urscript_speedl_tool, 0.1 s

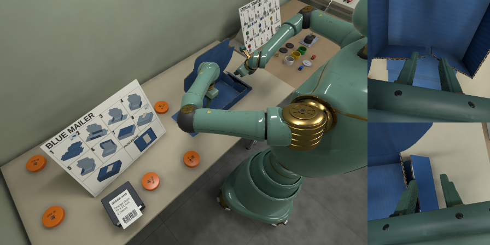R 307 763 850, -17 81 56, 70 -31 65, 40. L 108 799 649, 0 100 0, 69 0 -73, 36. Base. Camera 868, 0 83 55, 100 -1 0

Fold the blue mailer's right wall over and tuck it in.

speedl(in_tool([-0.085, -0.040, 0.068, 0.57, 0.03, 0.37]), a=5) # right
rq_move(163) # right
speedl(in_tool([0.000, 0.000, 0.000, 0.00, 0.00, 0.00]), a=5) # left
rq_move(171) # left
set_base([0.000, 0.000, 0.00])
